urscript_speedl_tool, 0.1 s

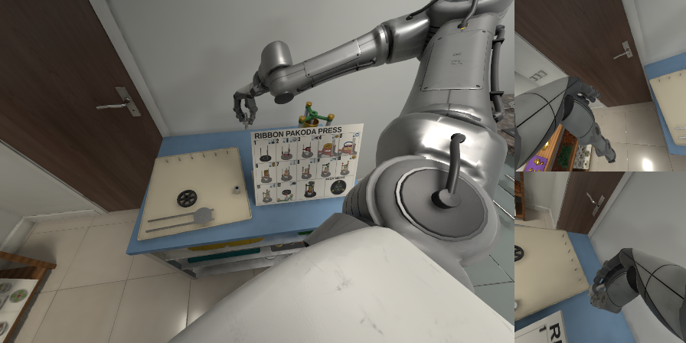R -41 373 563, 0 100 -1, -77 1 63, 23, tips 15 30 134, 26 69 135, 7 68 135, -11 47 60. L -560 176 175, 0 100 0, 57 0 -82, 104, tips 9 10 133, 25 -112 135, 7 -113 135, -11 -113 131. Base. Head -35 50. Camera 641, 0 77 64, 100 0 0

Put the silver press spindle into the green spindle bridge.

speedl(in_tool([-0.242, -0.156, -0.019, 0.01, 0.00, -0.80]), a=5) # right
rq_move(236) # right
set_thumb([0.000, 0.000, 0.000]) # right
set_index([0.000, 0.000, 0.000]) # right
set_middle([0.000, 0.000, 0.000]) # right
set_ring([0.000, 0.000, 0.000]) # right
speedl(in_tool([0.004, 0.000, -0.001, 0.00, 0.00, 0.00]), a=5) # left
rq_move(0) # left
set_thumb([0.000, 0.000, 0.000]) # left
set_index([0.000, 0.000, 0.000]) # left
set_middle([0.000, 0.000, 0.000]) # left
set_ring([0.000, 0.000, 0.000]) # left
set_base([0.000, 0.000, 0.00])
set_head([0.00, 0.00])
